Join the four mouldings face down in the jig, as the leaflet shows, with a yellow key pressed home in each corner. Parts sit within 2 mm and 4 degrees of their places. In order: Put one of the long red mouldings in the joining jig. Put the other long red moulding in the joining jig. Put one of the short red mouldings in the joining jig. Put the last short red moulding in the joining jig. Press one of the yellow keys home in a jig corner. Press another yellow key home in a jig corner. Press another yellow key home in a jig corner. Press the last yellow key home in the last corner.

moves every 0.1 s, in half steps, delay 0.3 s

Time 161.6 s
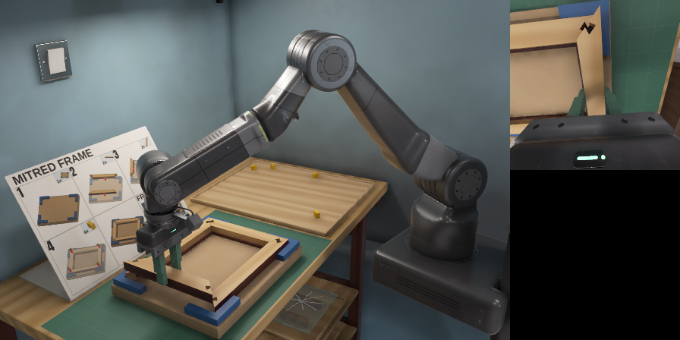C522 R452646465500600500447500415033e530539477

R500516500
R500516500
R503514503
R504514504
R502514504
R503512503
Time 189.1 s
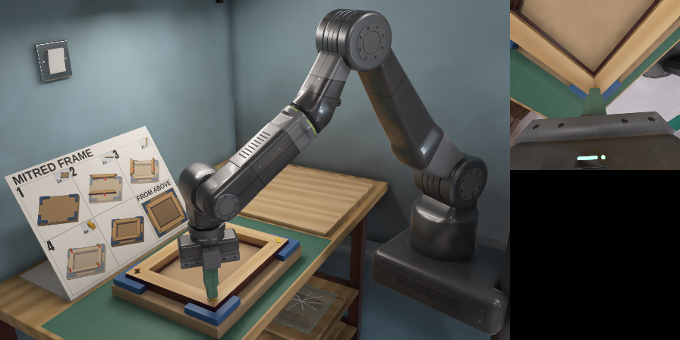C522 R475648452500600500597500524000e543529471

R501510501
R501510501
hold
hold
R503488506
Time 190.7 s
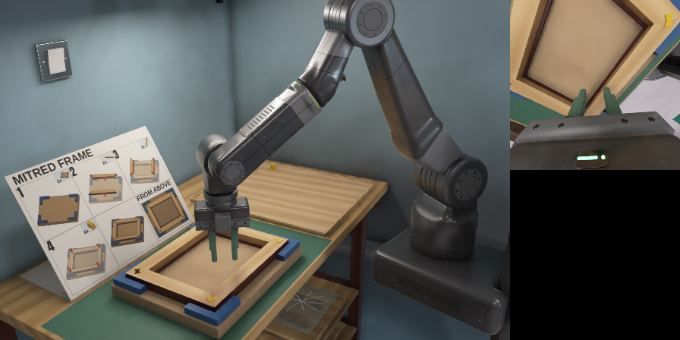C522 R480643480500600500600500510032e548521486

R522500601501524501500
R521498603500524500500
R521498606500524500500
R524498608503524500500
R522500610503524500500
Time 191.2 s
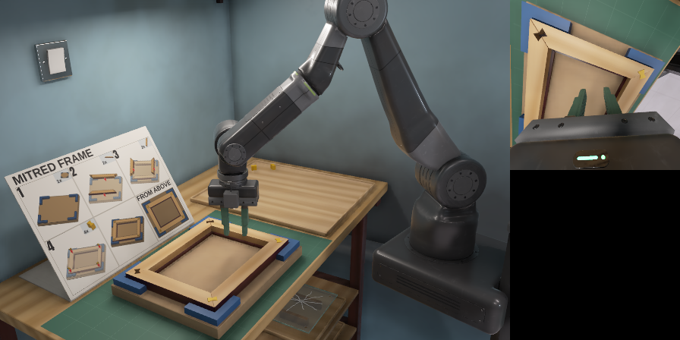C522 R485644509500600500599500487032e548519500

R520502610500524500500
R524502611500524500500
R530502614501524499500
R525500610503524500500
R521500606501524501500
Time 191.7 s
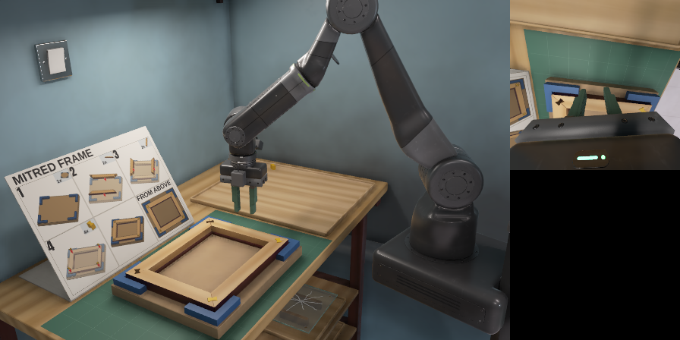C522 R489644538500600499594500465032e549519514

R519500604500524500500
R518500608501524499500
R520498610503524500500
R524498608501524501500
R524496606501524501500
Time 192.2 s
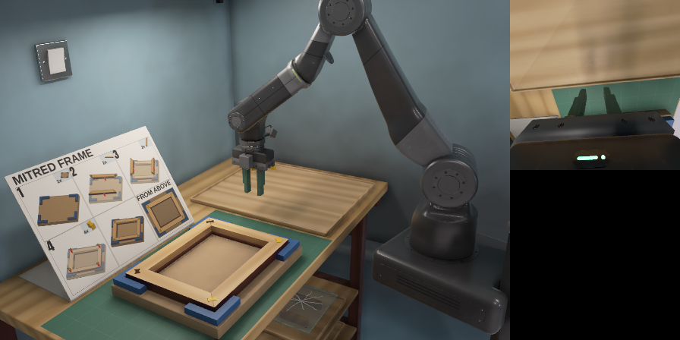C522 R495645568500600499583499444032e548521530

R522496604501524499500
R521498603501526499500
R524500603500524500500
R525500604501524501500
R525500607501524501500
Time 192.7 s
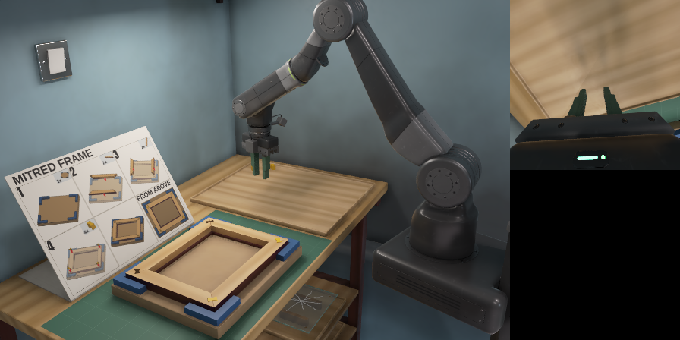C522 R500645598500600500568500427032e548527545

R525502607503524500500
R524502606501524499500
R524500603500520500500
R522502598501516501500
R518514583501512501500
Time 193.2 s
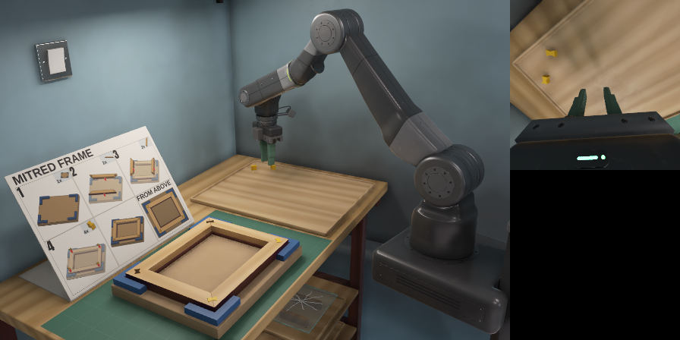C522 R506645627500600500550500413032e549537562

R511530563
R505540538501502499500
R502542516
R500526503
R501508499
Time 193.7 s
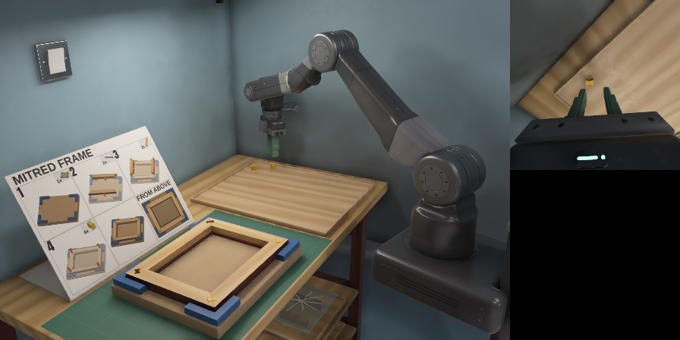C522 R510649652500600499537499407032e549551577

hold
hold
hold
hold
R500498497
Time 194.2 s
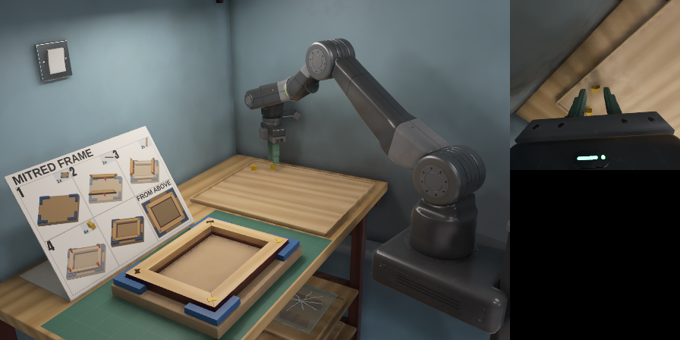C522 R510655654501600500537500407032e548555580

R500498494
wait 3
R501508499500504500500
R503520500500506500500
R501524499
R500520497
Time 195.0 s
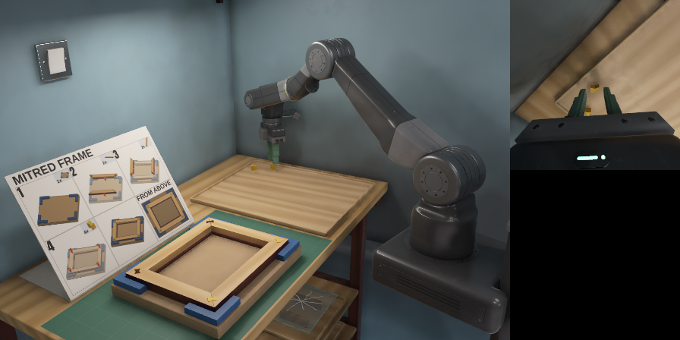C522 R510655653501600500537500407032e548555579

R500510497
hold
hold
R501498499501500501468
hold
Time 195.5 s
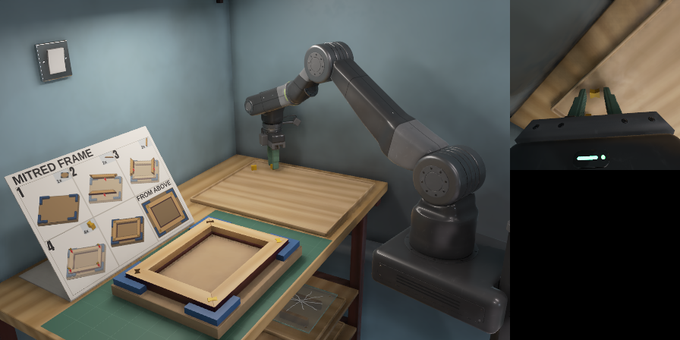C522 R510660653501600500535500406032e547558580

hold
R500500497
hold
hold
hold
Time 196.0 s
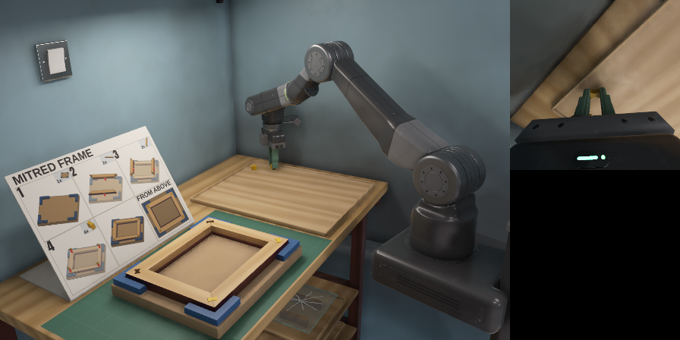C522 R510660653500600500535500406017e547557580

hold
R500474497
R499448499
R497432497
R498436496
R500458497
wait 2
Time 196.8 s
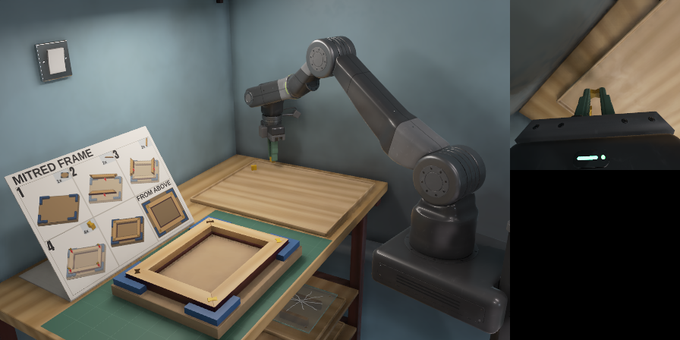C522 R510651653500600501535501406017e549553578

hold
R492498476500498500500
R483496451500494500500
R473492427500486500500
R467492413500476500500
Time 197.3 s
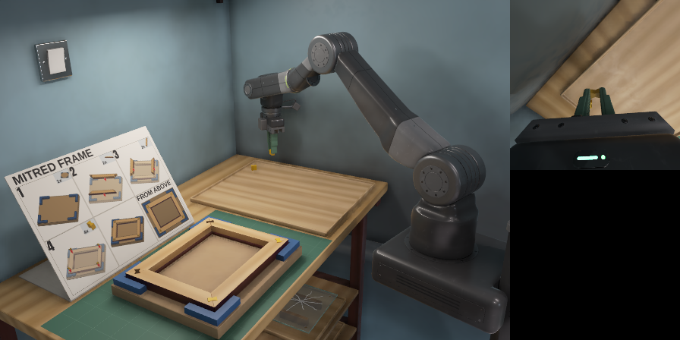C522 R510646653500600500535500406017e549551577

R464494405500468500500
R465494403500464500500
R467494405499462499500
R467496407499462499500
R467496407499464501500
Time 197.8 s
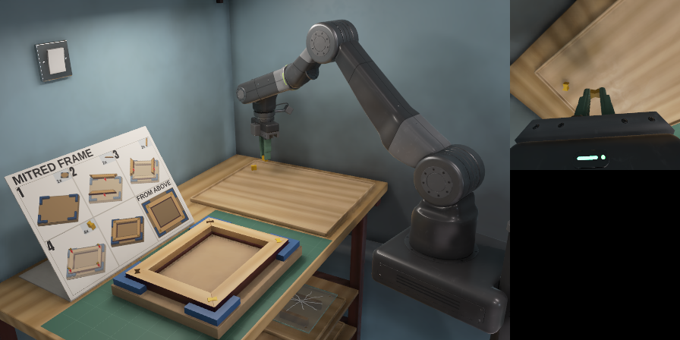C522 R502645634500600501550501414017e547541566

R465494406499464501500
R465496406500464500500
R464498408500464500500
R467498410500464500500
R468496412497464500500
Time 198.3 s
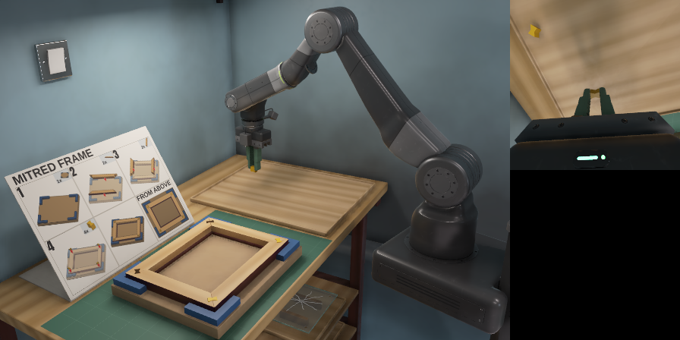C522 R493644608500600500577500436017e544533551

R468494412497462500500
R465490412500462500500
R464492410500464500500
R464496410500464500500
R468498412499464501500
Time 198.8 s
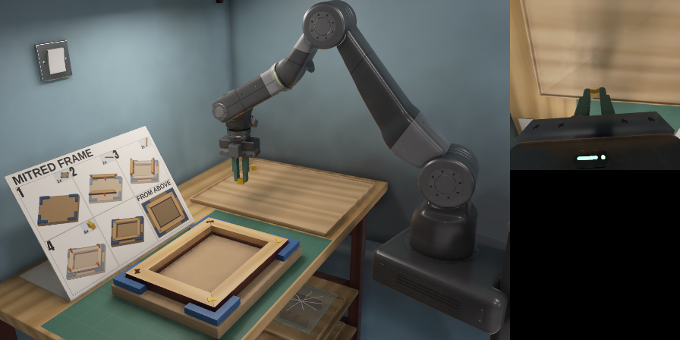C522 R484644584500600500594500467017e542529537

R474496412499464501500
R471492412500464500500
R465492409500464500500
R465496409497472500500
R470500416497482500500
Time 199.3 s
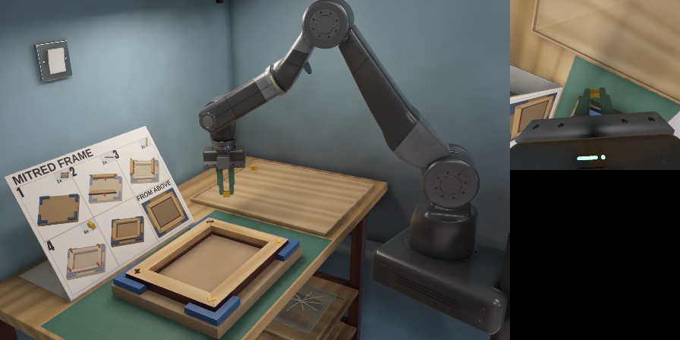C522 R475643559500600500600500501017e539527524

R479512441500490500500
R489522468
R497516489
hold
hold
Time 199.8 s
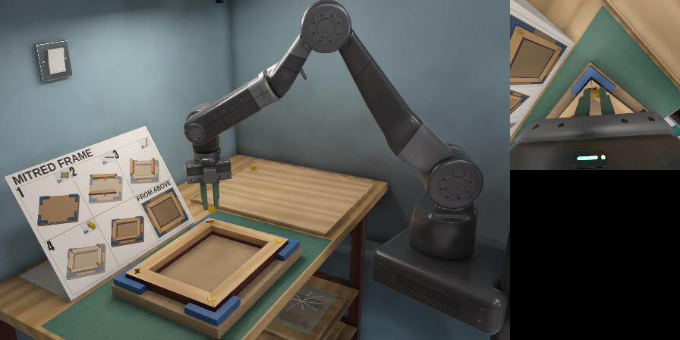C522 R466643537501600501597499523017e536528513

hold
hold
R504498501
hold
R504498501
hold
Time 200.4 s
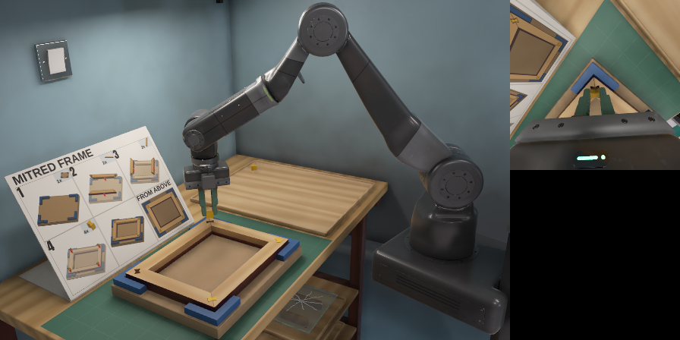C522 R466645535501600500597499523017e535529513

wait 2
R501504501
R500510500
R501512499
R501510499
R500510500
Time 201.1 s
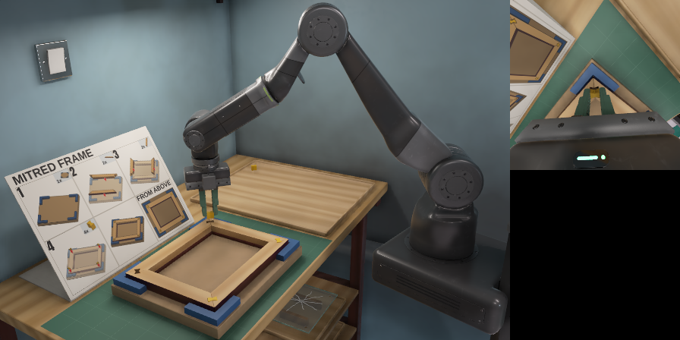C522 R466646536501600500597499523017e535529513

R501510501
R503510500
R503506500
hold
hold
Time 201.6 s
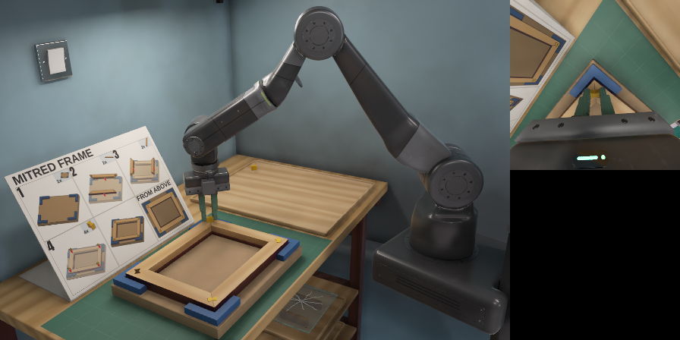C522 R466649536501600500597499523017e533531513

R503498500499500501515
R503498500499500501507
hold
hold
hold
hold
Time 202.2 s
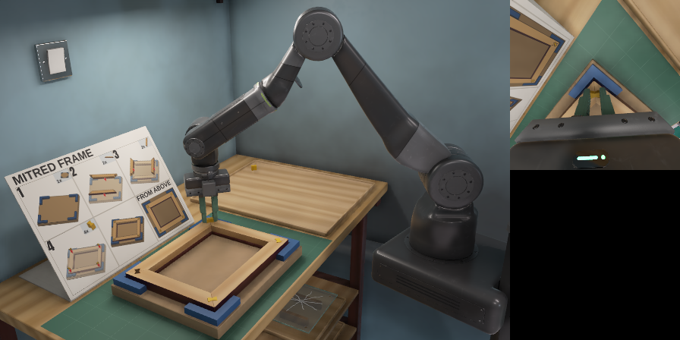C522 R466650536500600500597500523017e532531513

hold
hold
R503496500
R501486501
R501482501500500500476
R501486501
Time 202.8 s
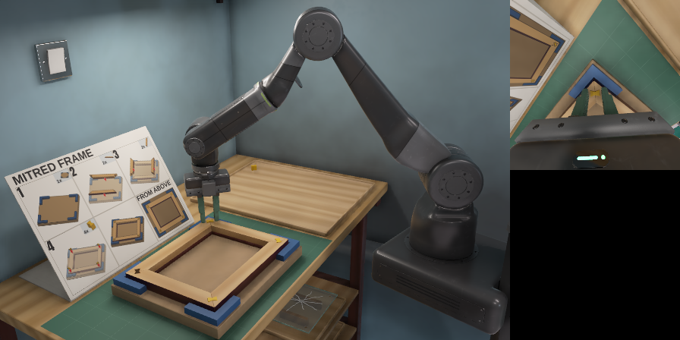C522 R466650536500600500597500523024e532531513

hold
R503498500
hold
hold
R503500500
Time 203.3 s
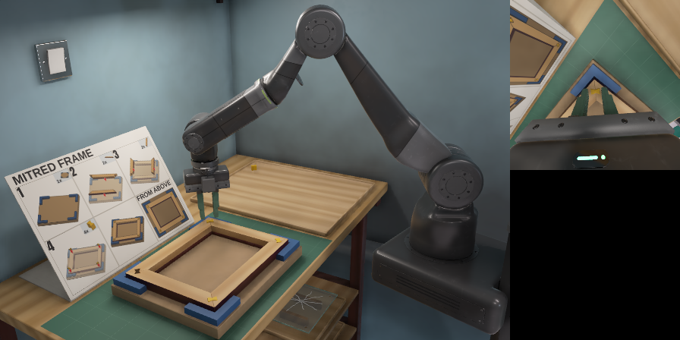C522 R465648536500600500597500523015e533530513

R503506500
R503510500
R503512500
R503512500
R501510499
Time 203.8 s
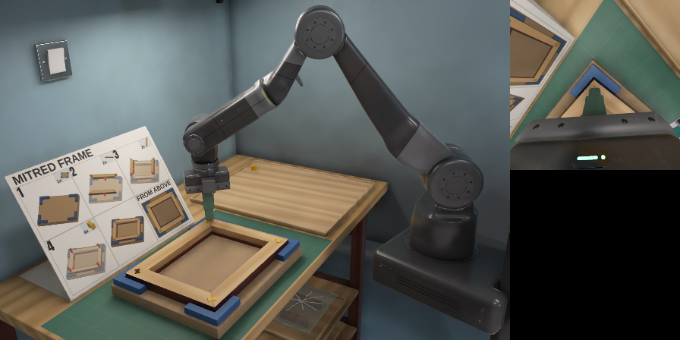C522 R466648536500600500597500523000e533530513

R501510499
hold
hold
R501488501
R503468508500500500532
R509458528
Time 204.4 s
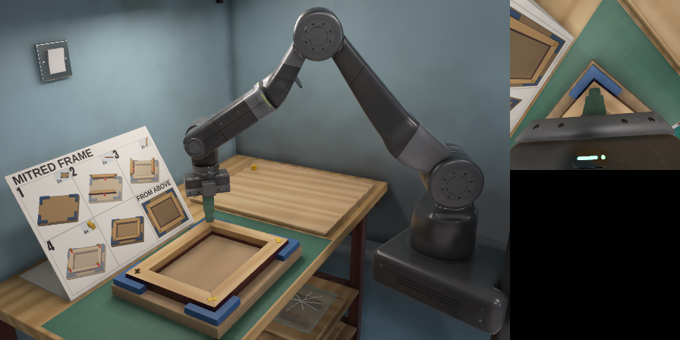C522 R466650536500600500597500523000e532531513

R518464550
R522480576
R525494593
R527500603
R528500604
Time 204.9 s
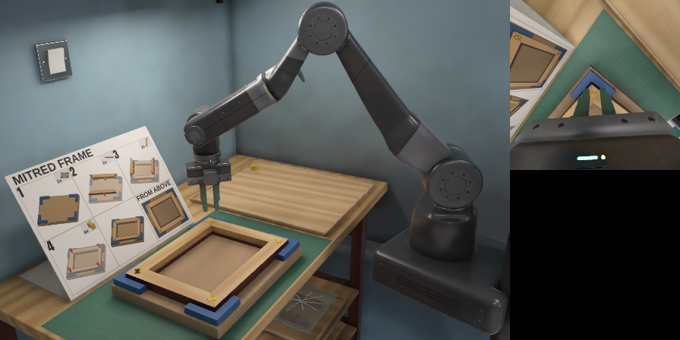C522 R467644542500600500597500523029e536528516

R529502603
R534502601
R534502601501498501500
R531502601
R528500601
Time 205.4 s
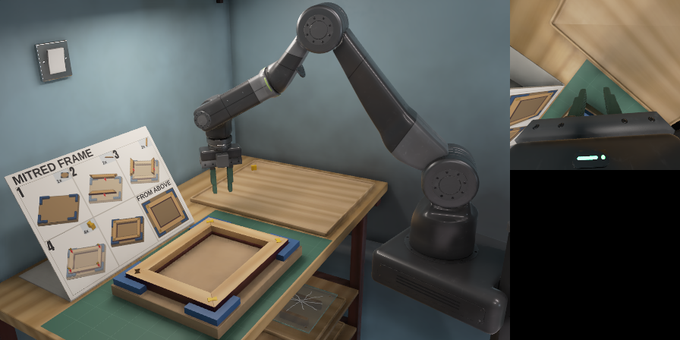C522 R473643569500600499597500523032e537530530

R527500603
R527502605
R528502607
R531502604501498499500
R532504602
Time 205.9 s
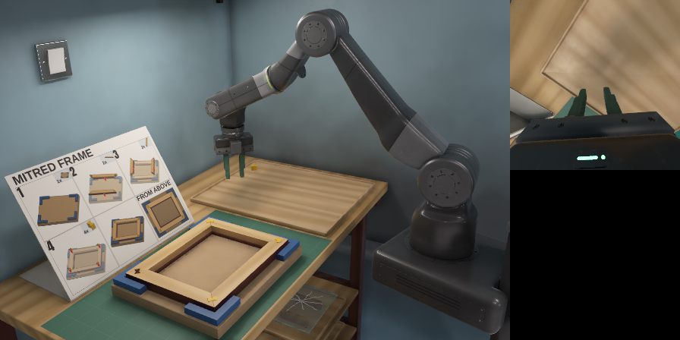C522 R480644597500600500597500524032e538535545

R528502604
R524500606
R524500606
R525504598
R522518582
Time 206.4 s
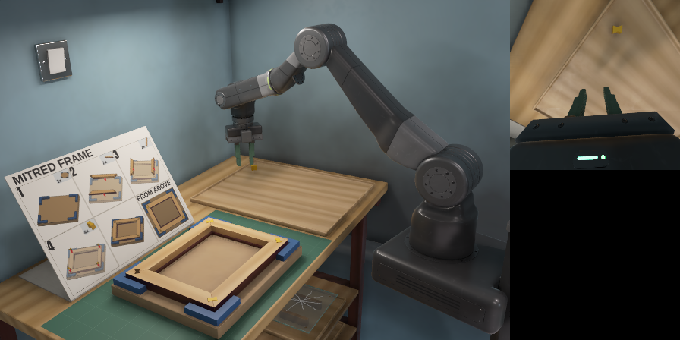C522 R487645626500600500597500525032e539545562

R516532559
R512542534
R506540514
R504524504
hold
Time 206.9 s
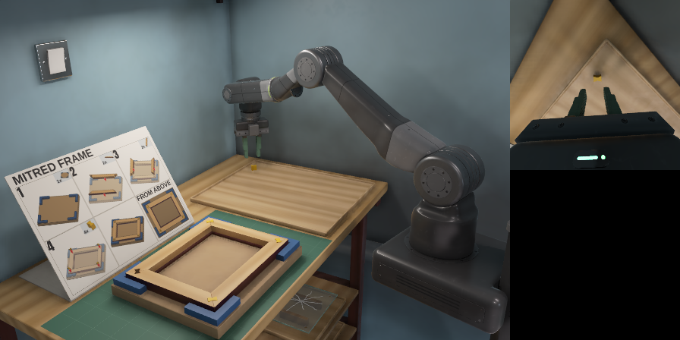C522 R492649650500600500597500525032e540561576

hold
hold
hold
hold
R500498497
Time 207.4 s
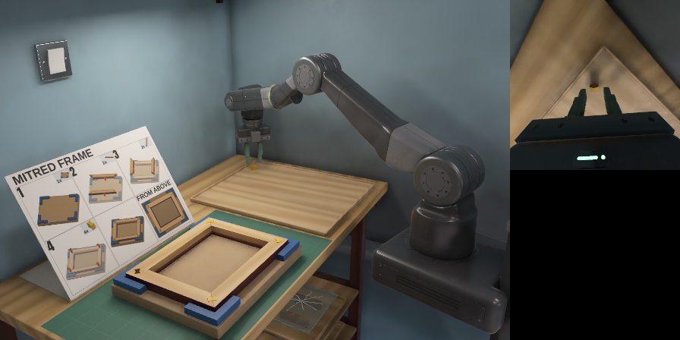C522 R493655652500600500597500525032e539565578

R498498496
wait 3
R503508500500502500500
R503518503500504500500
R501522501
R501518499
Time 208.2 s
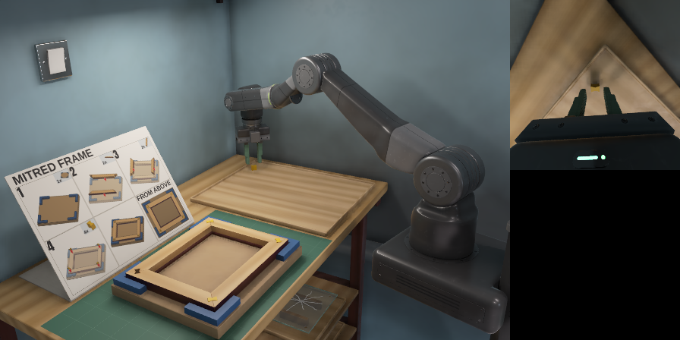C522 R493655652500600500597500525032e539564578

R501510499
hold
hold
R501498499500500500468
hold
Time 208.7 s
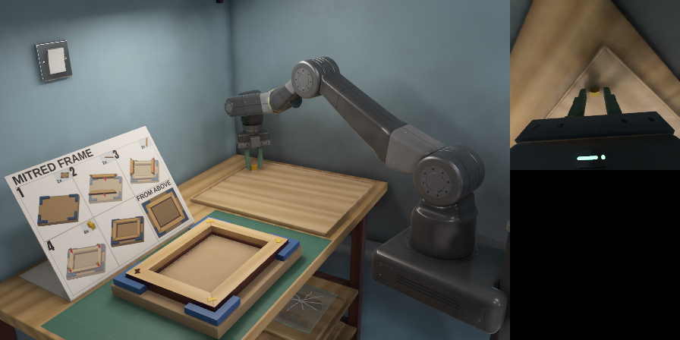C522 R493660653500600500597500523032e539567579

hold
hold
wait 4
R501474499
R500450500
R499434499
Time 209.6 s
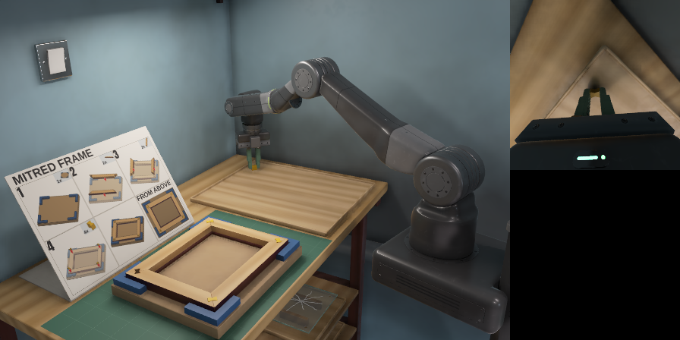C522 R493660653501600500597499523017e539567579

R498436496
R498458496
R500486497
hold
R501498499
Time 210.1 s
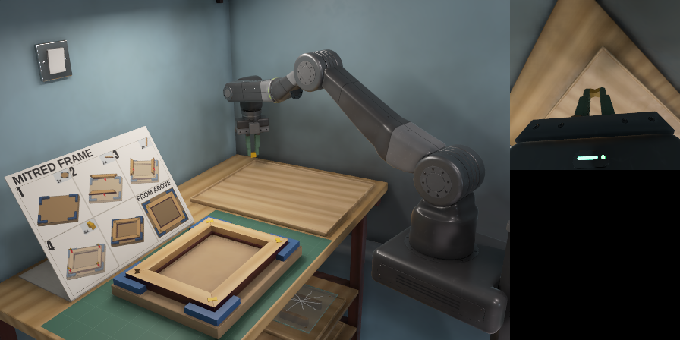C522 R493648653500600500597500523017e540562577

R500496494
R495498476
R488500452501498501500
R477496428501492501500
R468494412500486500500
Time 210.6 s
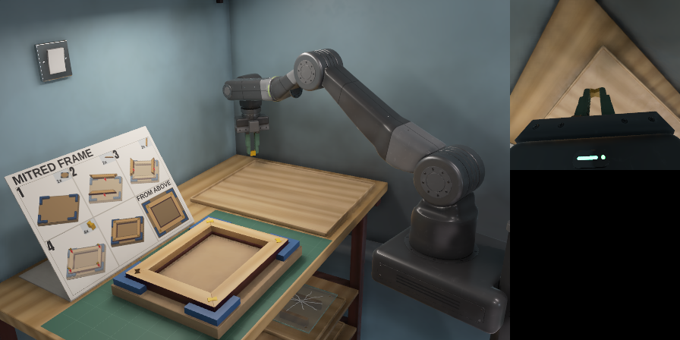C522 R492646652501600500597500523017e540561577

R467496402499478499500
R465500398499474499500
R464498396499472501500
R464494396499470501500
R464492399500468500500
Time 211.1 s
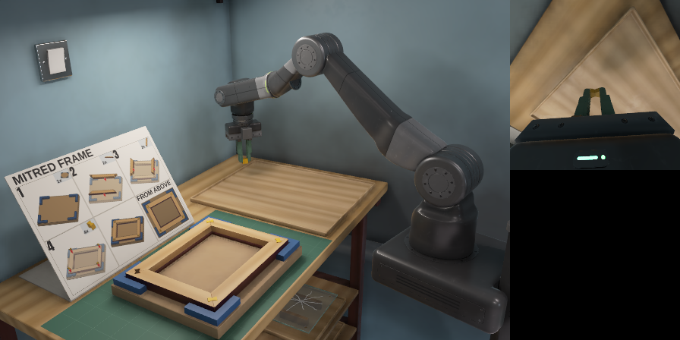C522 R485646630500600500593500536017e538550565

R464494399500468500500
R461496396500470500500
R461494393500470500500
R462494395500470500500
R465494398497470500500
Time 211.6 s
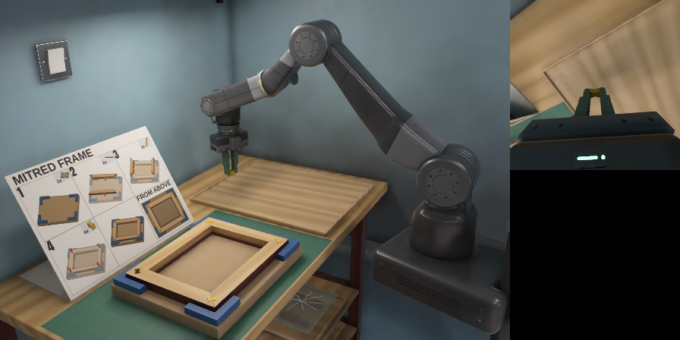C522 R476645605500600500581500559017e535541550

R465498398497470500500
R465498395500470500500
R465496395500470500500
R466494396499470501500
R466494399499470501500
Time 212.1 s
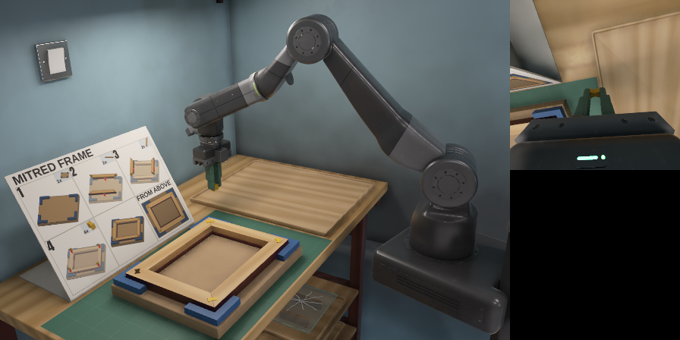C522 R465644574500600500559500581017e532536534

R465494398500470500500
R462496400500470500500
R464498405499470501500
R467496402499470501500
R469494396500470500500
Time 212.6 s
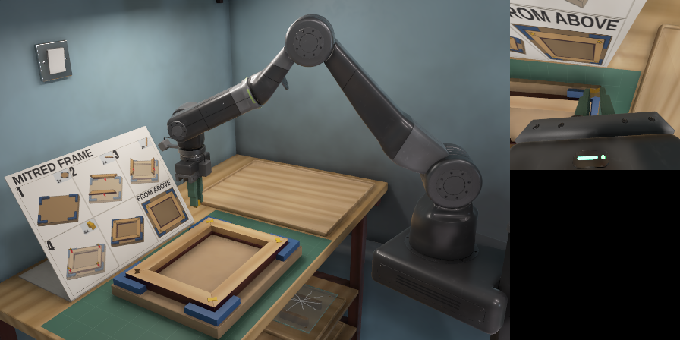C522 R455643545500600501534499594017e529535519

R466496396500468500500
R464500402500468500500
R462498403499470501500
R465494403499470501500
R467492402499472501500
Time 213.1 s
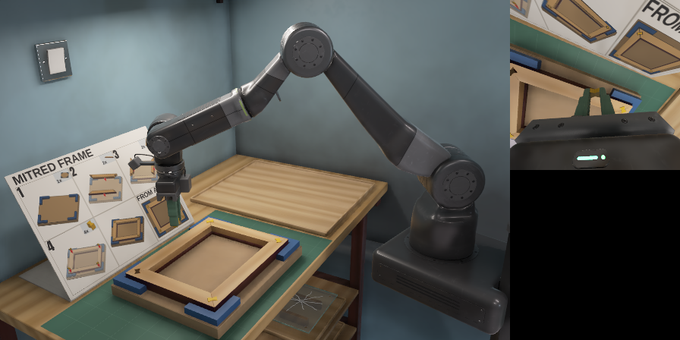C522 R445643517500600501505499600017e525538505

R465494400500476500500
R465498406500484500500
R470506416500490500500
R480516442
R489522468
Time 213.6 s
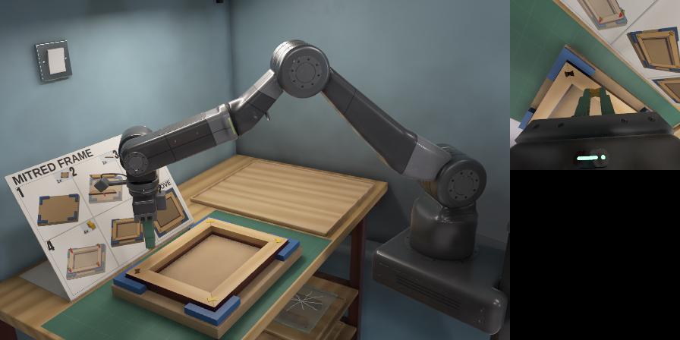C522 R435642491500600501480499598017e521545491

R497514486
R501504496499500501500
hold
R503496503
hold
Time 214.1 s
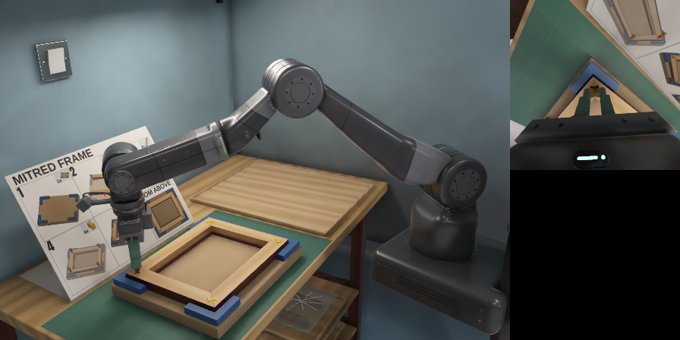C522 R431646479500600501477499597017e517552484

hold
hold
R503498503
hold
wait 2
R504500498
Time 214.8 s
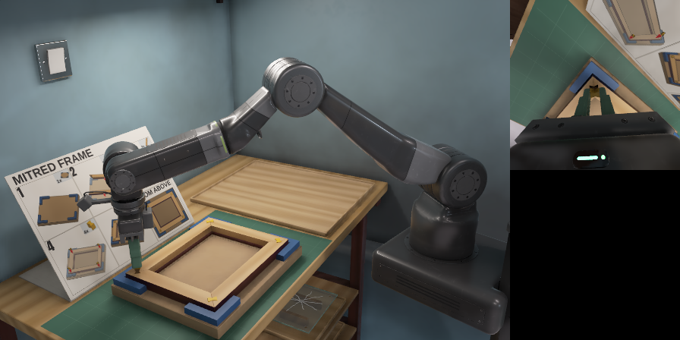C522 R431646480500600500477500597017e517552484

R503504497
R501506496
R500508497
R501508499
R501508501
R501510501
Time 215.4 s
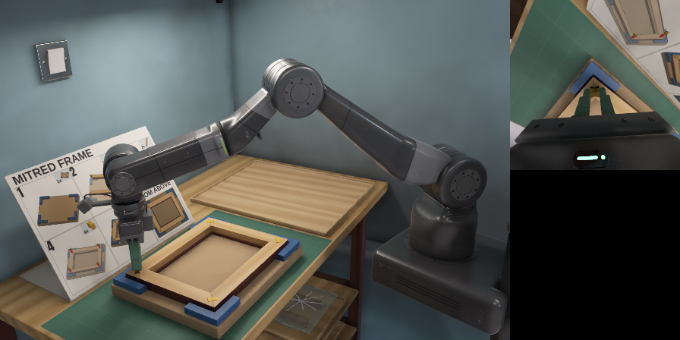C522 R431648479500600500477500597017e517553484

R501508501
R503504500
hold
hold
hold
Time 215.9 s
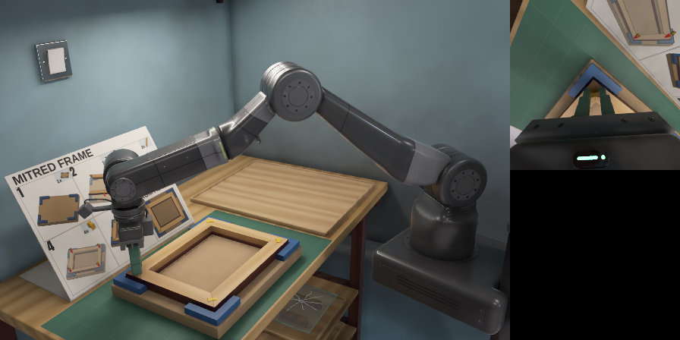C522 R431650479500600500477500597017e516554484

R503498500500500500514
R501498501500500500507
hold
hold
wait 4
R504492498
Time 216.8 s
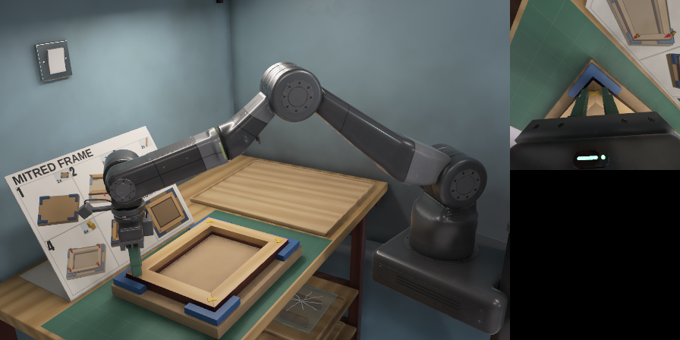C522 R431650479500600500477500597024e516554484

R504482498
R503480500500500500476
R503488500
hold
hold
hold
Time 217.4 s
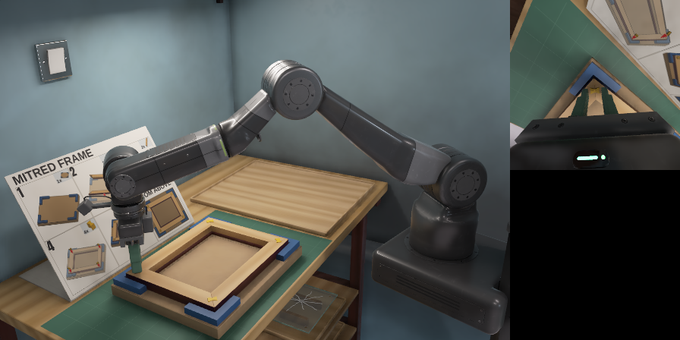C522 R431648479500600500477500597024e517553484

hold
R501500501
R500506500
R500512500
R501514499
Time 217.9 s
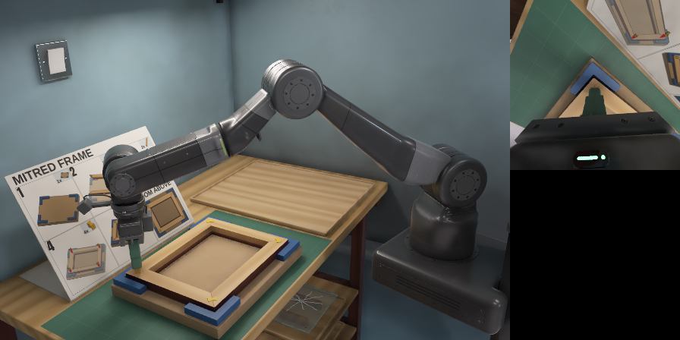C522 R431648479500600500477500597000e517553484

R501512499
R501508499
R504508498
hold
hold
